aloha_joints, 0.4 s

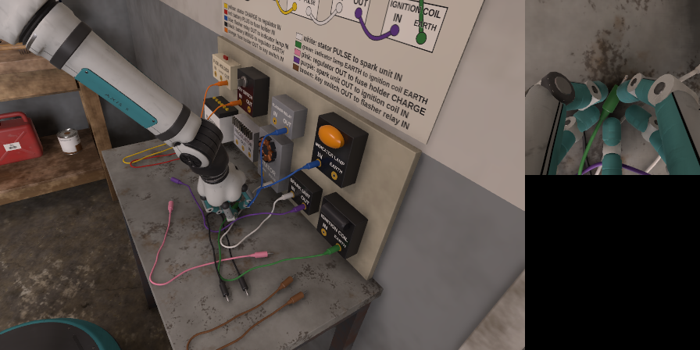R joints 33 31 105 38 33 28, 606 -256 24, 42 13 -90, 0 -99 -14, 25, tips 0 -21 146, 19 -6 146, 12 17 146, -12 16 146, -20 -6 146. Torso joints 563. Base. Camera 216 -711 553, 59 55 -59, 71 -70 5
[0.580, 0.539, 1.829, 0.668, 0.573, 0.486, 0.16, 0.000, -0.021, 0.146, 0.019, -0.006, 0.146, 0.012, 0.017, 0.146, -0.012, 0.016, 0.146, -0.020, -0.006, 0.146, 0.563, 0.000, 0.000, 0.000]

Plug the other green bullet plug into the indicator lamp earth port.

[0.578, 0.547, 1.837, 0.761, 0.557, 0.397, 0.11, 0.000, -0.017, 0.146, 0.016, -0.005, 0.145, 0.010, 0.013, 0.146, -0.010, 0.013, 0.145, -0.016, -0.005, 0.146, 0.563, 0.000, 0.000, 0.000]
